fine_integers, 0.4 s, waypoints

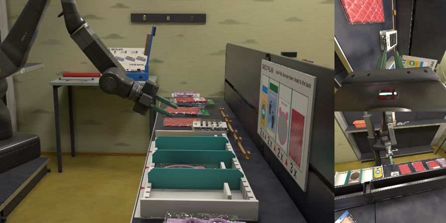R 301 -586 78, 35 -83 -44, 18 -41 90, 22. Base. Camera -819 -1061 342, 89 39 -22, 40 -92 0
30068,-58638,7811,19976,4102,2495,2169,0,0,0

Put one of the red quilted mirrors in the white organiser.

39420,-56295,6063,20101,4232,2571,2169,14,-14,0
